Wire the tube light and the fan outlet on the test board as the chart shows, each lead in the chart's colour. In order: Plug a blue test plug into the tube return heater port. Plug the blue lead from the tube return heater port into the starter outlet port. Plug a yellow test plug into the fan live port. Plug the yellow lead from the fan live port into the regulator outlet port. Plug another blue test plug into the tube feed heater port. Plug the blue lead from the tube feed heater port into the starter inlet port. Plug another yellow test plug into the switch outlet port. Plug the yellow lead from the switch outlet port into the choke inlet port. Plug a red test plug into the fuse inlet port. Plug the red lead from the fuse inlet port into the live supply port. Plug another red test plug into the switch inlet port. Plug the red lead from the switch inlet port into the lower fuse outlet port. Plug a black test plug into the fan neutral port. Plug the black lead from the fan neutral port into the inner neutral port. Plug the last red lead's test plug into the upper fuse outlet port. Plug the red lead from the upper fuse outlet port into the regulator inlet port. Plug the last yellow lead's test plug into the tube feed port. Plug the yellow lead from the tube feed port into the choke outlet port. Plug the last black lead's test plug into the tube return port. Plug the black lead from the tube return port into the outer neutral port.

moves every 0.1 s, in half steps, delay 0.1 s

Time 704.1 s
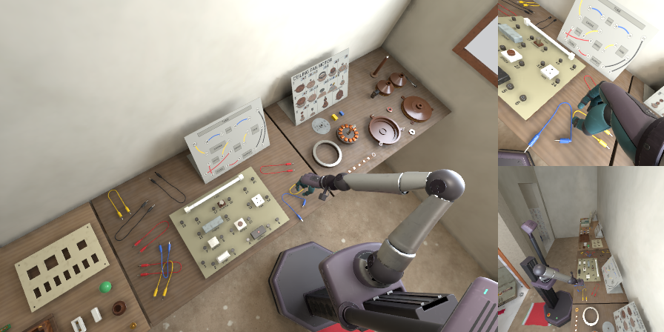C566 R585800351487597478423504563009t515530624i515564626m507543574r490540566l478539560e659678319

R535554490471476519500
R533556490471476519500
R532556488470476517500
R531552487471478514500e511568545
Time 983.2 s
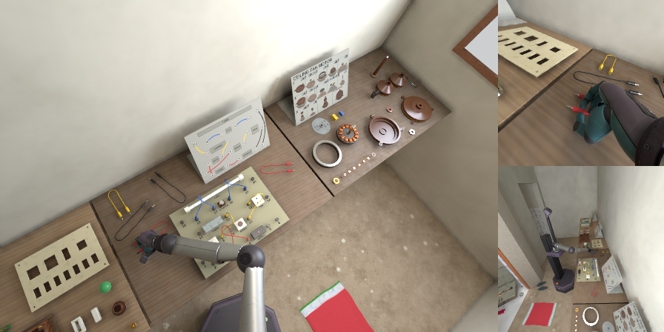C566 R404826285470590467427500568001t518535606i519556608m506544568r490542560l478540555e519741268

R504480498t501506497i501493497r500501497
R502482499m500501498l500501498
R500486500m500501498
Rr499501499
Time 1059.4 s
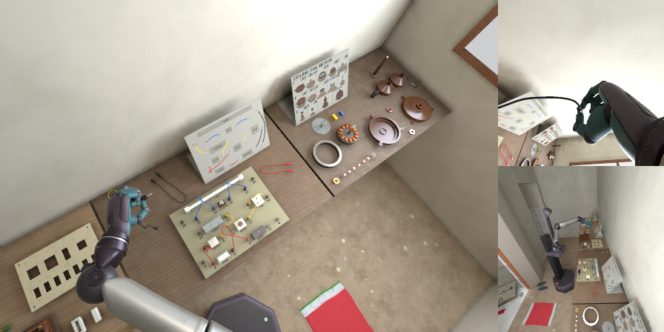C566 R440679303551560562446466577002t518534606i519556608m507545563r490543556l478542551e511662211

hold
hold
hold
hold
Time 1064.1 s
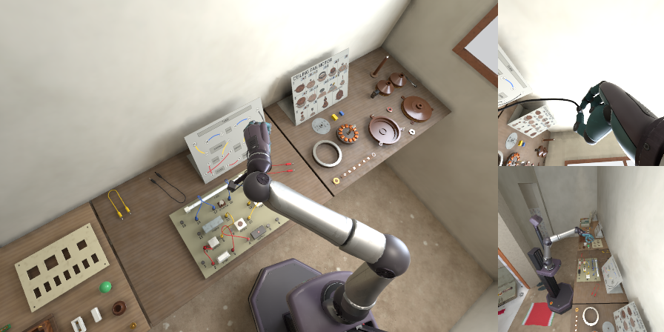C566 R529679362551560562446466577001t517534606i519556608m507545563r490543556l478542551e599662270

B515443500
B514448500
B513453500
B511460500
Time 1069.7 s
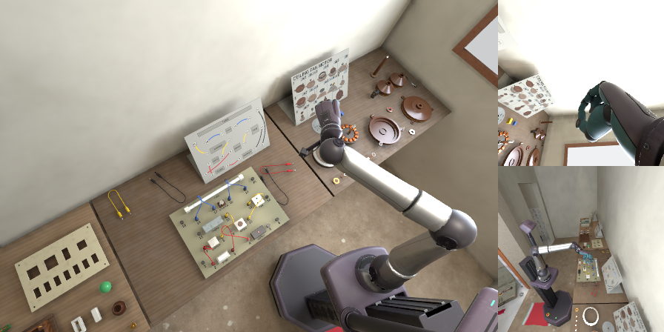C566 R587693391557560555454468583000t516541606i519550607m507545563r490543556l478542551e638658281

R580564524497508499500
R577570523496508500500
R576574520496508500500
R574578514496506500500
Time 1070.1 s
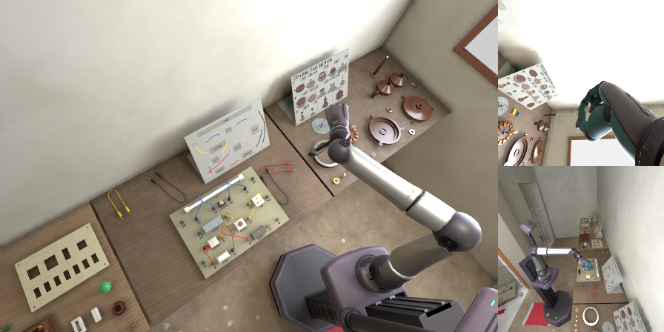C566 R599705395560561551458470585000t516541606i519550607m507545563r490543556l478542551e640658281

R572580506496504500500
R570582501494504501500
R565584494492504501500
R554590488492506501500
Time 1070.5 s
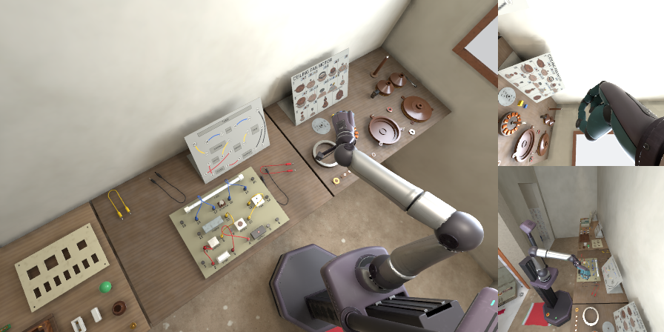C566 R611719396561563548460473587000t516541606i519550607m507545563r490543556l478542551e641658281

R535594476490506502500
R517592464489506505500
R499584448486504508500
R488576436484504513500
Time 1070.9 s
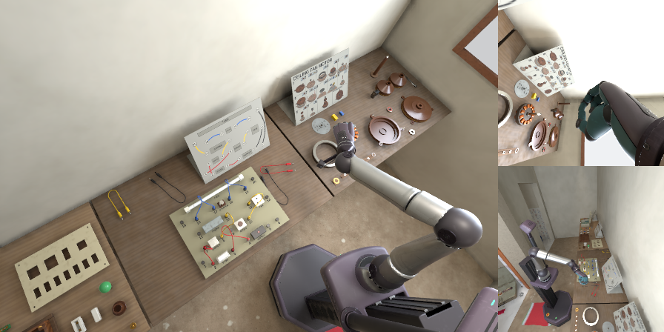C566 R615732392562566543463476590000t516541606i519550607m507545563r490543556l478542551e641659283

R479568426481502517500
R478564423480502519500
R477562421479498522500
R476562419480498524500
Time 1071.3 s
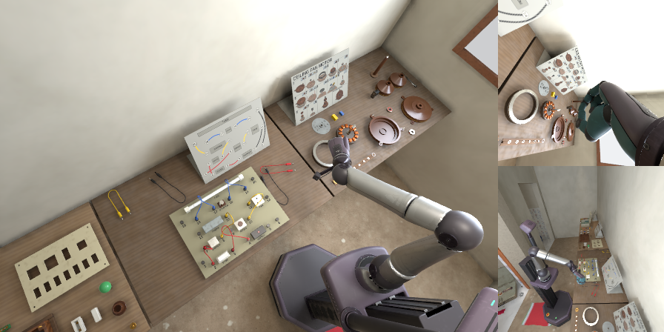C566 R611746378554577534466483593000t516541606i519550607m507545563r490543556l478542551e641658280

R475560417479496527500
R478558418478496529500
R479558420477494532500
R479556420476494534500
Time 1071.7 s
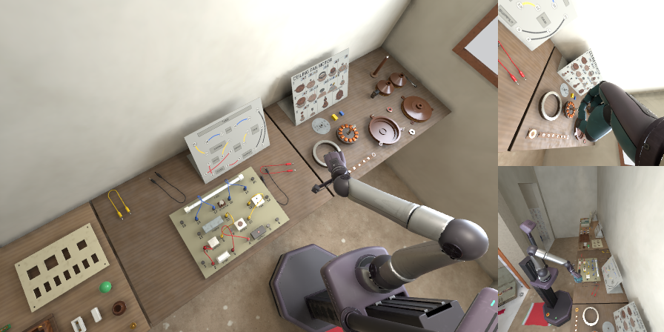C566 R606755366543587526466488593000t516541606i519550607m507545563r490543556l478542551e641657275

R479554420476494534500
R481550421475494537500
R483548425475494537500
R485544428475494537500
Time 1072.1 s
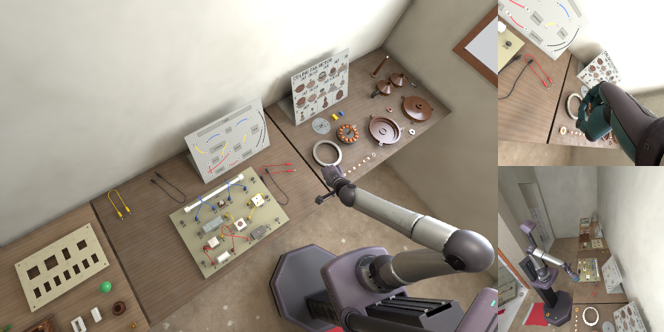C566 R601766351521597513464495593000t516541606i519550607m507545563r490543556l478542551e641656267

R486538436477494534500
R488530446482494529500
R490522461488496523500
R493514475491498515500
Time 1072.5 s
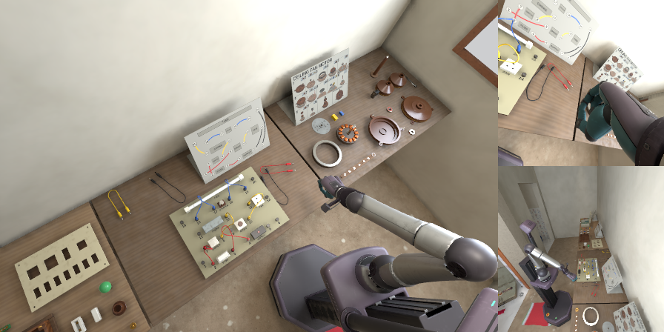C566 R598771341504600503461499592000t516541606i519550607m507545563r490543556l478542551e641656263

hold
hold
R501502497
hold
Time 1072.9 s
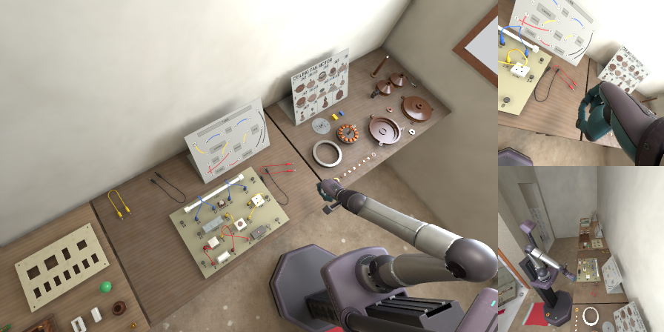C566 R598772340500600500461500592000t516541606i519550607m507545563r490543556l478542551e641656264

hold
hold
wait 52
R500500500
R493504505501496497500t503511493i502491493m500500501r500500501l500500501
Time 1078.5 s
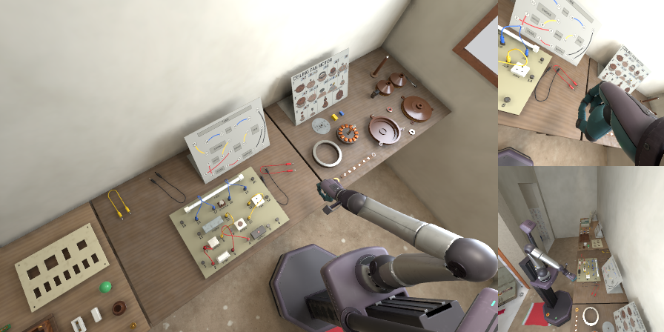C566 R598773339500600500461500592000t516541606i519550607m507545563r490543556l478542551e641656264

R482510514505490491500t502502497i500500497m500499505r500499504l501499504
R471518528508482483500t502492500i499510500m500499509r500498508l501498506
R460524539512478477500t501489502i498513501m500499509r500499505l501498507
R455528543515474474500t501490503
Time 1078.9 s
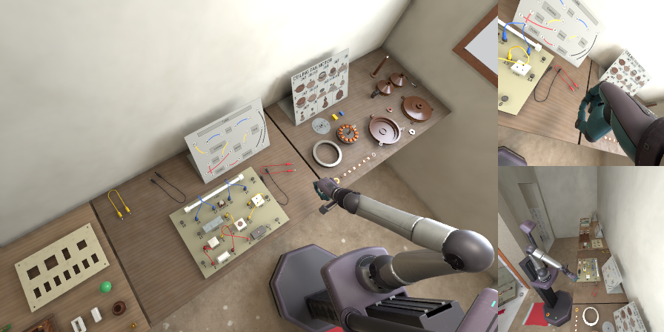C566 R594775343508600504454500589000t517536606i519558607m507544571r490541563l479540557e640657273

R452528545517472473500t500495501r500500502l500499503
R453528542519470474500m499500502
R453530542520470476500r500500502
R456530540519468479500r500500502e477530584
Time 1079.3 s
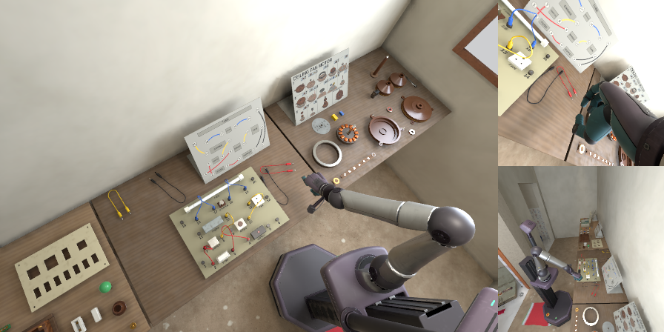C566 R587780350520597514442500581008t517531607i518564608m506543574r490541564l479539560e637659284

R456532539520468481500
R457532538521466482500r500499501
R456532539519466483500
R457534538520466485500
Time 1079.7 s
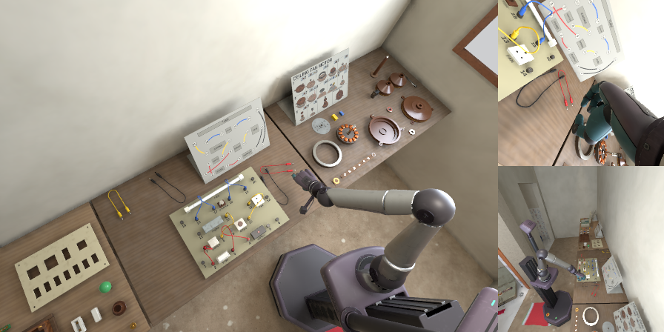C566 R579786358528591531426500567008t517531607i518564608m506543575r490540566l479539560e632666300

R457534538518464486500
R459536537519464488500
R462534538518462490500
R463534535517462493500
